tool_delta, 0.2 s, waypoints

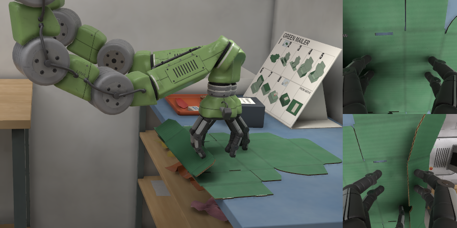R 136 484 1399, 0 100 1, -97 0 -22, 63, tips 19 -43 147, 18 36 147, -18 38 147, -18 -43 147. L 169 514 1543, 0 100 0, 98 0 22, 112, tips 18 64 146, 18 -64 147, -18 -64 147, -18 63 147. Base. Camera 531, 1 27 96, 100 -5 0

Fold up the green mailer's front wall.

R499521483505500501486t500500500i500487498m500483498r500500500 L501498509500501500499t500500500i500500500m500496499r500501500 B500499500
